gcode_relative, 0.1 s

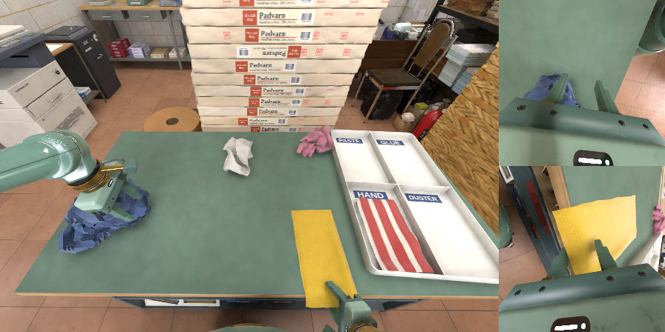R 225 -219 817, 70 14 -70, 71 -1 71, 47. L 391 302 1002, 8 -18 -98, -100 0 -8, 50. Base. Head 0 48. Camera 119 0 1458, 67 0 -74, 0 -100 0

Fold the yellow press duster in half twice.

T1 G91 G1 X-1.9 Y-0.7 Z3.6 A0.0 B0.0 C0.0 S40.4
